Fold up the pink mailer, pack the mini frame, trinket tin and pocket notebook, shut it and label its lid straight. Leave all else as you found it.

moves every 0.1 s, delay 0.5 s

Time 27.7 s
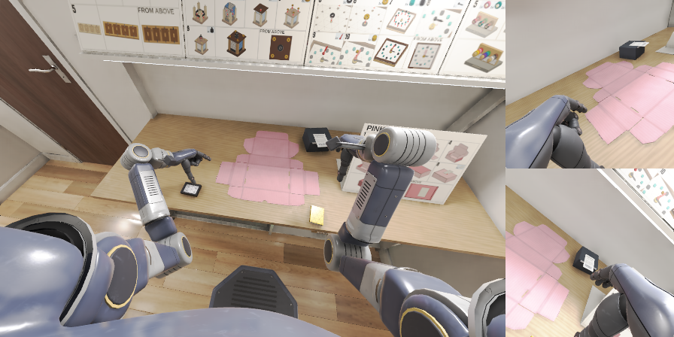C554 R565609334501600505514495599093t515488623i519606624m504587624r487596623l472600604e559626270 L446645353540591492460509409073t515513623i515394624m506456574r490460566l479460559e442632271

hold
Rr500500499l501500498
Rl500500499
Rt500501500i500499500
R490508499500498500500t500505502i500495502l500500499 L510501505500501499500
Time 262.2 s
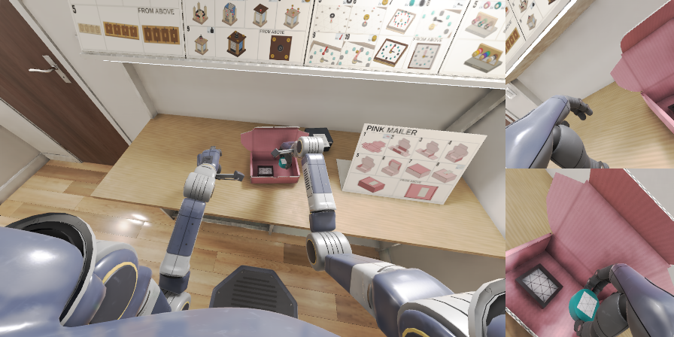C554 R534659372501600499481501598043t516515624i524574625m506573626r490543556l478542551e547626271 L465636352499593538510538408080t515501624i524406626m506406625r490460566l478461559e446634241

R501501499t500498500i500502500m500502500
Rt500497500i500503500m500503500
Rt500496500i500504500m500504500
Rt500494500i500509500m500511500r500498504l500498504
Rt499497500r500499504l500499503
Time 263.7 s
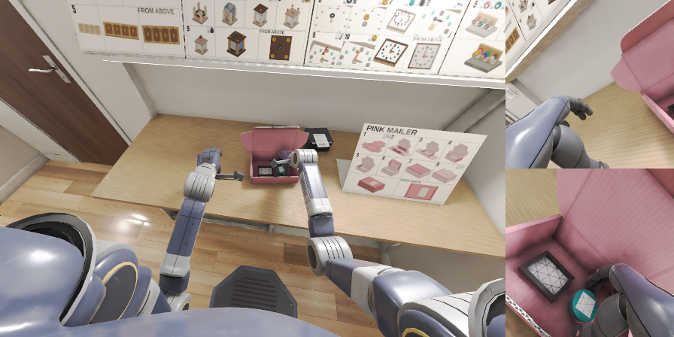C554 R534665371500600500481500598063t515507625i524585625m506586625r490540565l478540558e547626270 L465636352499593538510538408080t515501624i524406626m506406625r490460566l478461559e446634241

R525502452499474501500t500496500i500504500m500504500
R524504451499473500500m500503500
R524503452500473500500t500496500i500503500m500504500
R524503452499474500500
R525504451499474500500t500496500i499504500m500503500
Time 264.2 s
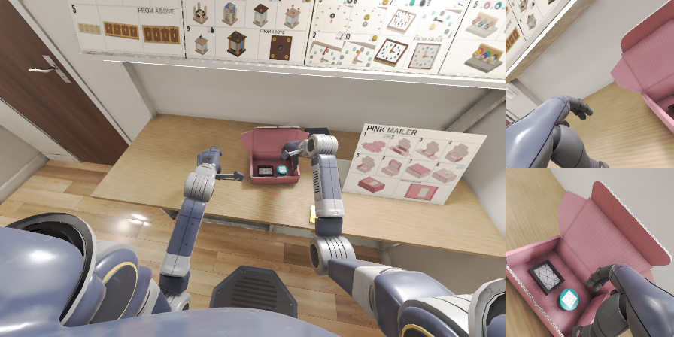C554 R541646357500600500457500590069t515505625i524589625m506589625r490540566l479539559e552628266 L465636352499593538510538408080t515501624i524406626m506406625r490460566l478461559e446634241

R526504452499473501500
R526507454499475501500t500498500i500502500m500502500
R519522466499481500500
R511534480499488500500
R505525490499494500500
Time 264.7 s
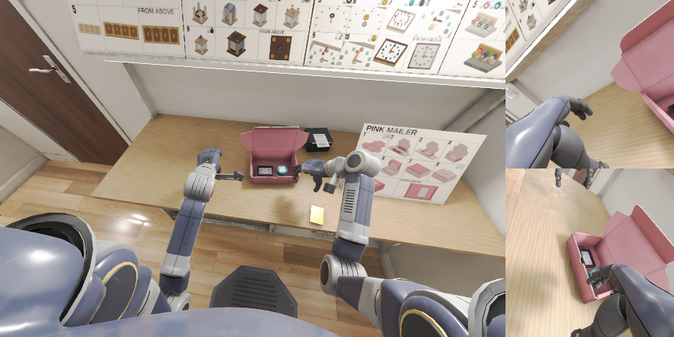C554 R553648334501600500422500562078t515500625i524593626m506593625r490540566l479539559e556632255 L465636352499593538510538408080t515501624i524406626m506406625r490460566l478461559e446634242

hold
hold
hold
hold
hold
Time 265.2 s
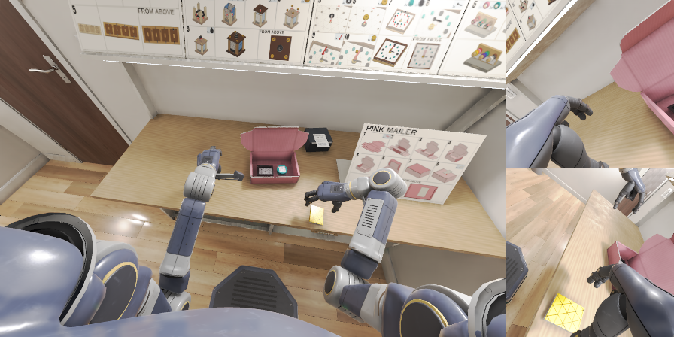C553 R563658316500600500405500532083t515498625i524595626m506596626r490540566l479539559e556634249 L465636352499593538510538408080t515501624i524406626m506406625r490460566l478461559e446634242

hold
R499500499
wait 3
R501515500500499500500
R503529500500498500500
R502529499500498500500
R500521499t500503500i500497500m500496500
R499511499t500504500i500496500m500495500
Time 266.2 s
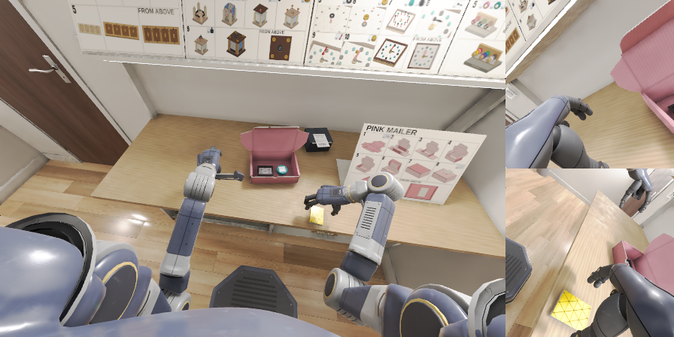C554 R563659316500600500405500531083t515498625i524595626m506596626r490540566l479539559e556634249 L465636352499593538510538408080t515501624i524406626m506406625r490460566l478461559e446634242

Rt500504500i500496500m500495500
R500500499t500504500i500496500m500495500
Rt500504500i500496500m500495500
Rt500504500i500496500m500495500
Rt500504500i500496500m500495500
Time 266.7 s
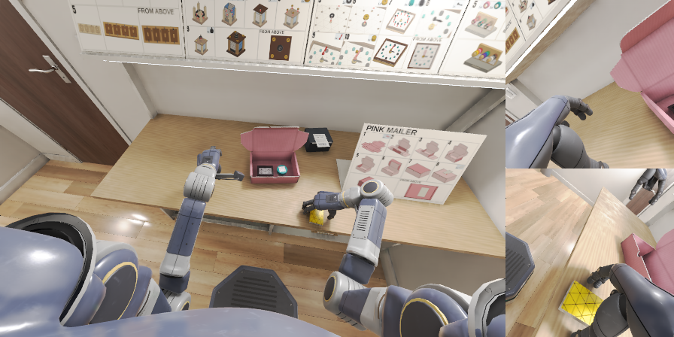C554 R564671316500600500404500529078t515500625i524593626m506593625r490540566l479539559e556634247 L465636352499593538510538408080t515501624i524406626m506406625r490460566l478461559e446634242

Rt500504500i500496500m500495500
Rt500504500i500496500m500495500
Rt500504500i500495500m500495500
Ri500495500m500495500
R500499499t500504500i500495500m500495500
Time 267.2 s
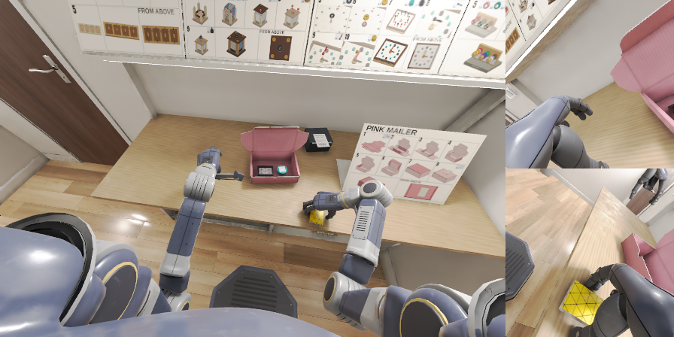C553 R564671316500600500404500529066t515506625i524587626m506588625r490540566l479539559e556634247 L465636352499593538510538408080t515501624i524406626m506406625r490460566l478461559e446634242

R500496498t500504500i500495500m500495500
R499482499t500504500i500495500m500495500
R498466500t500499500i500499500m500495500
R498456502500501500500t500504500i500498500m500499500
R496453505500503500500t501514498i499494499m500496499r500500498l500500498
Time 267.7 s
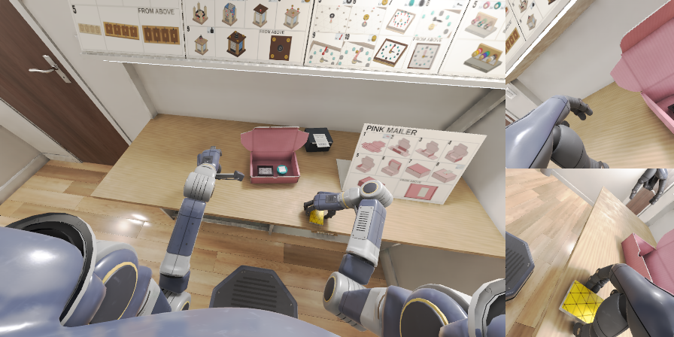C553 R564671316500600500404500529053t515512625i524579626m506580625r490540566l479539559e556634247 L465636352499593538510538408080t515501624i524406626m506406625r490460566l478461559e446634242

R487461515500510500500t501524496i499489498m500492498r500500497
R476472524500517500500t502525495i499487498m500489497l501500497
R469485530500521500500t502526495i499485497m499487496r500500497
R466494534500524500500r500500497l501501497
R465499535500525501500r500500497
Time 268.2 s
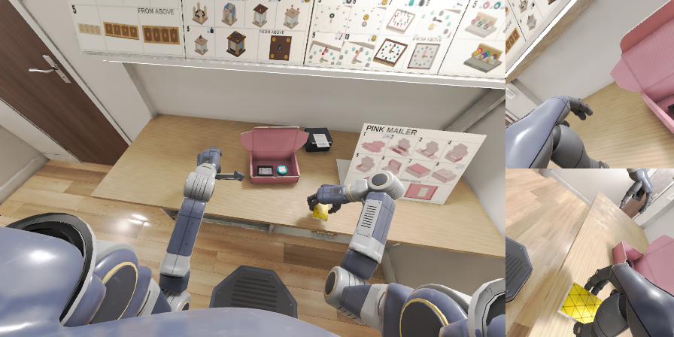C553 R563653317501600500405500531048t515513625i524576626m506577625r490540566l479539559e558633252 L465636352499593538510538408080t515501624i524406626m506406625r490460566l478461559e446634242

R465501536501525501500r500500497l500500498
R465501536501525500500r499500497l500500498e487498508
R465499535501525499500
R464499536501525499500
R464500536501525500500r500501498l500501499
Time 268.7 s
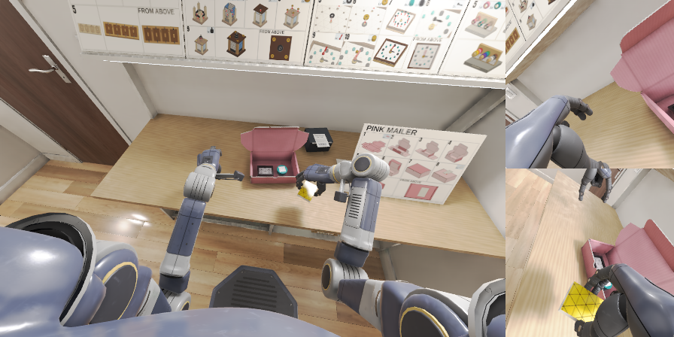C554 R547645334500600499425501566046t515515624i524576625m506576625r491540561l480540554e555632256 L465636352499593538510538408080t515501624i524406626m506406625r490460566l478461559e446634242

R464499536501525500500
R466501535501525500500
R470509531501522500500r500502499l500501499
R476516525501517499500
R487511514501510499500
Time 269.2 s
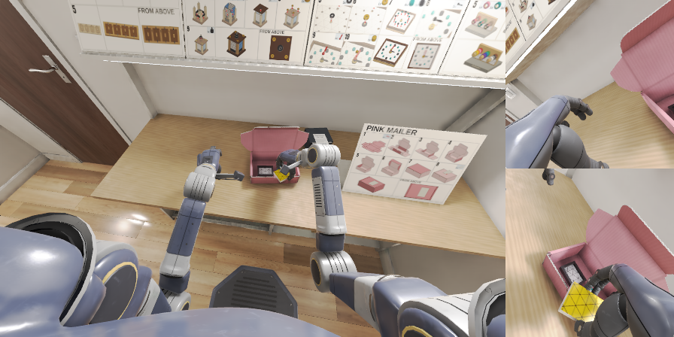C554 R527645355500600499464501593046t515515624i524576625m506576625r490540558l479540552e548629264 L465636352499593538510538408080t515501624i524406626m506406625r490460566l478461559e446634242

R497504503
hold
hold
hold
hold
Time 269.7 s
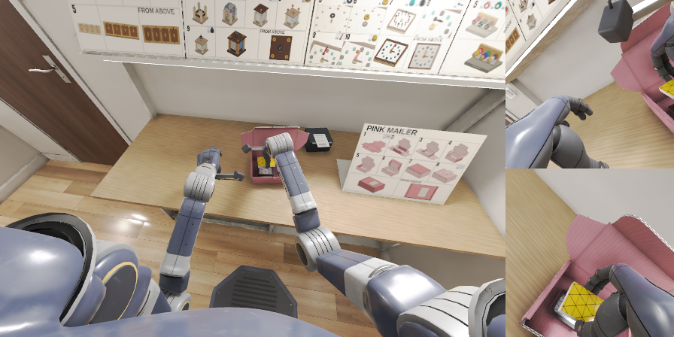C554 R512650370500600499498501600046t515515624i524576625m506576625r490542556l478542551e540623274 L465636352499593538510538408080t515501624i524406626m506406625r490460566l478461559e446634241

R501500500
R502500500
hold
hold
hold
R500514498t502523496i498487498m500489498r499501499
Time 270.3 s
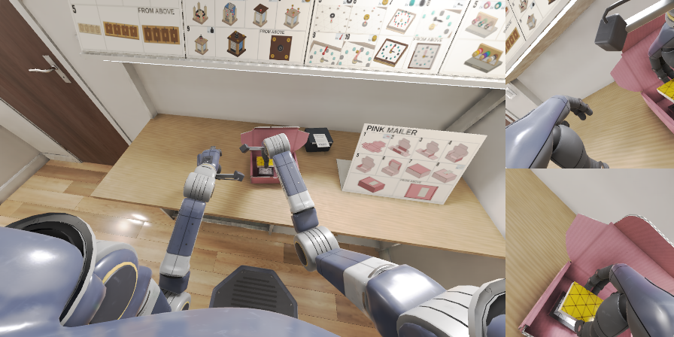C554 R512650370500600500498500600046t515515624i524576625m506576625r490542556l478542551e539623274 L465636352499593538510538408080t515501624i524406626m506406625r490460566l478461559e446634241

R500528498t502521496i498488498m500490498
R501531498500501500500t501520497i499489498m500491498
R501527499t501519497
R500522499t501518497i499490498
R500515499t501513498i499492499m500494498
R500507498t500505500i500498500m500498500
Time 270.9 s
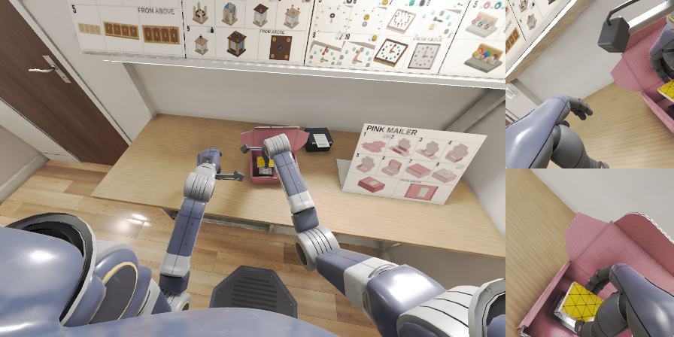C554 R513655370500600499498501600046t515514624i524576625m506576625r490543556l478542551e540624272 L465636352499593538510538408080t515501624i524406626m506406625r490460566l478461559e446634241

Rt500499500i500501500m500501500
Rt500499500i500503500m500503500
Rt500498500i500503500m500503500
Rt500496500i500504500m500504500
Rt500494500i500510500m500508500r500498504l500499504
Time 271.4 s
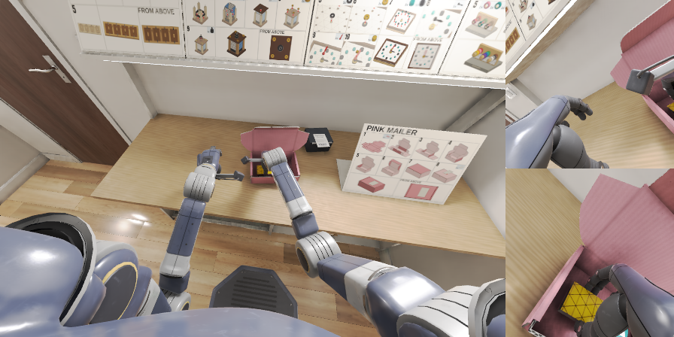C554 R513667370500600500499500600047t515513624i523575625m506576625r489543556l478542551e541625270 L465636352499593538510538408080t515501624i524406626m506406625r490460566l478461559e446634241

Rt500496500i500511500m500509500r500499504l500499503
Ri500506500m500508500r500498507l501498506
Ri500500499m500501500l500499503
R500496500t500501500i500498500r500500503l500500503
R500484500m500498500r500500502l500500502
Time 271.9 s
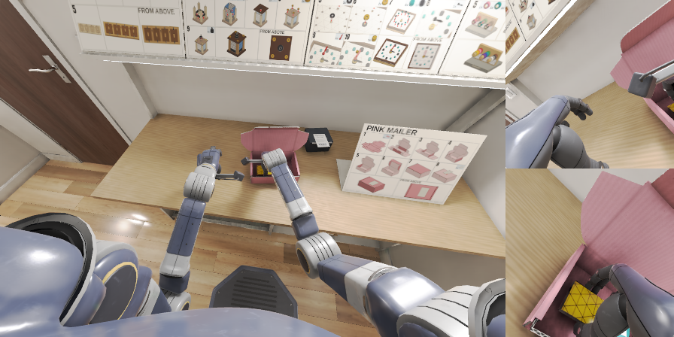C554 R513667369500600500499500600055t515510625i524580625m506581625r489543556l478542551e541626270 L465636352499593538510538408080t515501624i524406626m506406625r490460566l478461559e446634242

R500470499r500500502
R502460498l501500501
R507456497501500500500r500500501l501500501
R521464494503501500500t501505500i500498500m500497500
R534475490505503501500t501500500i500499500m500499500
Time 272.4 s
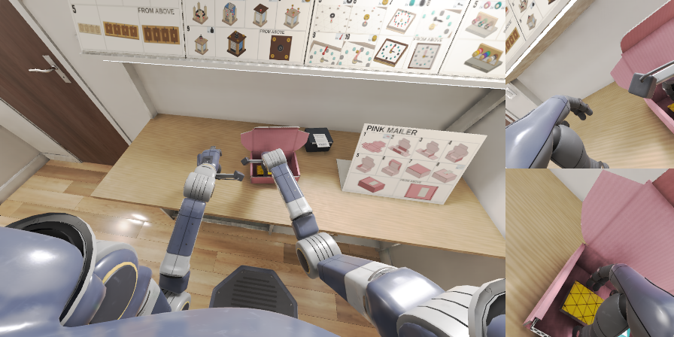C554 R513666369500600499499501600065t515507624i524587625m506587625r490541563l478540557e541625271 L465636352499593538510538408080t515501624i524406626m506406625r490460566l478461559e446634241

R541483487505504501500t500505500i500497500m500497500
R545487487506503500500t500499500i500499500m501500500
R546491487507503500500m501500500
R546492487507504501500m500501500
R546491487506504501500m499500500
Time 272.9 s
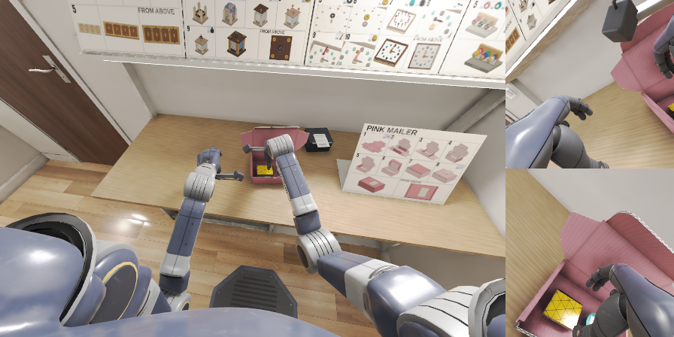C554 R519646368500600503501497600060t515510625i524586625m506585625r490540566l479539559e543626270 L465636352499593538510538408080t515501624i524406626m506406625r490460566l478461559e446634241

R544491487506503500500t500501500
R544491487507504500500m500499500
R540491489506504500500
R524494493504502500500
R508498497
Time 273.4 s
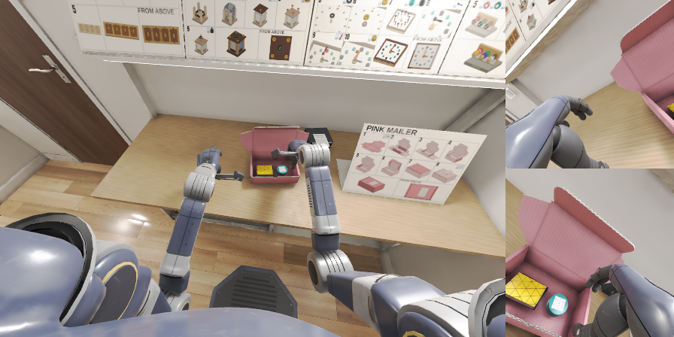C554 R544640362499599516508484598060t515509625i524584625m507585625r490540566l479539559e549631259 L465636352499593538510538408080t515501624i524406626m506406625r490460566l478461559e446634241

hold
hold
hold
hold
R499499499
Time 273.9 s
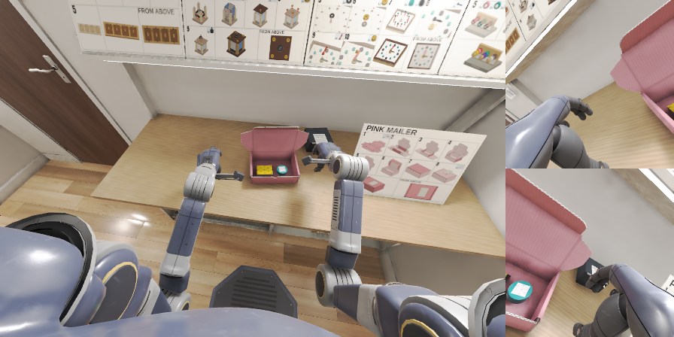C553 R562636357500597526513474596059t515510625i524584625m506584625r490540566l479539559e551633253 L464636352499593538510538408080t515501624i524406626m506406625r490460566l478461559e446634242

R498499499
hold
hold
hold
R504497516497500501500t500502500i500499500m500499500 L505497518497499499500t500495500i500504500m500505500
R507494534494501501500t500507500i500497500m500497500r500500499l500500499 L510495538493497498500t500491500i500508500
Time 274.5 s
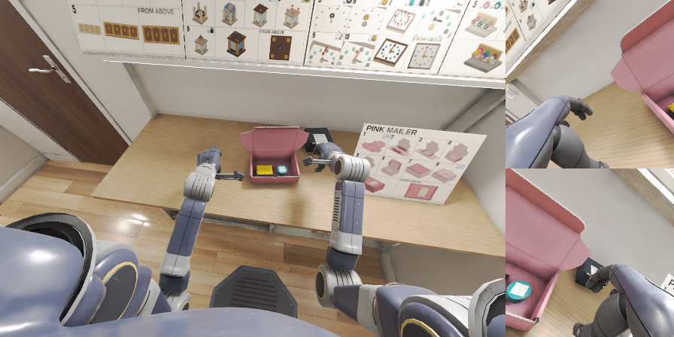C554 R562636357500597526513474596059t515510625i524584625m506584625r490540566l479539559e551633253 L465636352499593538510538408080t515501624i524406626m506406625r490460566l478461559e446634242

R509494542493501501500t500504500i500495500m500495500r500500501l500500501 L511496547491497498500t500495500i500509500m500505500
R509495541494501501500t500501500i500499500m500499500r500500501l500500501 L510496546492498499500t500493500m500508500
R509493538494501500500t500506500i500496500m500496500r500500499l501500500 L510494543493497499500t500496500i500504500m500505500
R507492537494501500500t500504500i500495500m500495500r501500500l501500500 L511493542493497498500t500493500i500508500m500508500
R507493538494501501500t500504500 L512493543492497498500t500489500i500510500e507475555
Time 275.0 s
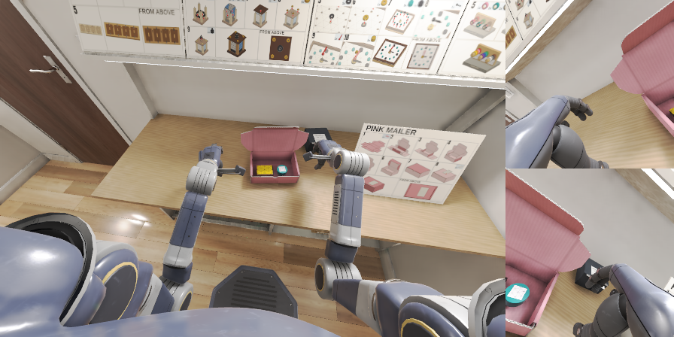C553 R563635365499598521514479597055t515513625i523583625m506583625r490540565l479539559e552630264 L467635361500594533513533406071t515496625i524411626m506410625r490460566l478461559e447635255

R507496536495501501500t500501500i500499500m500499500r500500501 L511493541493498498500i500505500m500505500
R505498522t500506499i500497500m500498500r499500499l500500499 L506495525496499499500t500497500i500503500m500505500
R501498505500500500500t500501500r499500500l500499500 Li500502500m500501500
Rt500504499i500497499m500497499 Lt500496499i499504499m500503499r500500499l501500499
Rt499498500i500499500m500499500 Lt500498500i500501500m500502500r500500501l501500500
